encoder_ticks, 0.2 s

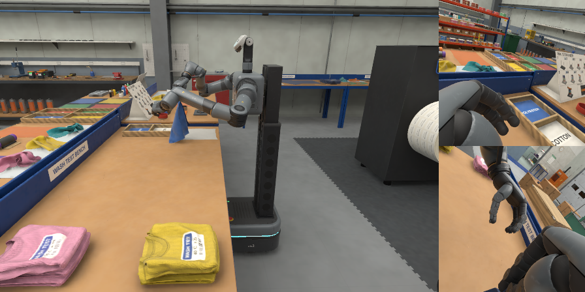R joints 56 41 -38 131 58 -84 30, 480 36 296, 14 6 -99, 58 80 13, 0, tips 14 43 123, 24 48 124, 6 53 126, -13 48 121. L joints 18 71 -6 111 115 -53 19, 555 208 250, -17 -78 -61, -95 29 -10, 42, tips 17 -18 124, 26 -76 125, 6 -76 125, -15 -76 121. Torso joints 649. Base. Camera 299 1761 606, -4 -94 -35, -100 4 1
2687,2513,1619,3539,2707,1093,2386,0,14,43,123,24,48,124,6,53,126,-13,48,121,2249,2851,1977,3310,3360,1448,2268,42,17,-18,124,26,-76,125,6,-76,125,-15,-76,121,649,0,0,2048

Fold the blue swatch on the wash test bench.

2695,2499,1668,3506,2755,1080,2440,0,22,76,106,22,29,114,6,38,119,-13,48,121,2214,2856,1995,3304,3382,1461,2238,42,17,-18,124,27,-76,125,6,-76,125,-16,-77,121,649,0,0,2048
